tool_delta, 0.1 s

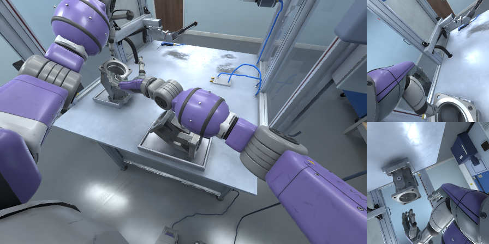R -201 267 474, -38 -29 88, -86 47 -22, 96, tips 15 -12 123, 21 101 126, 4 106 125, -13 106 121. L -314 259 634, -23 97 1, 41 11 -91, 61, tips 15 -9 124, 21 -85 125, 4 -85 125, -13 -86 121. Camera 531, 0 77 64, 100 0 0

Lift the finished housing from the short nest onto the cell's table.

R512512508496491464499i500504498r500500500 L500500500500500500499t500500500i500501500m500500500r500500500
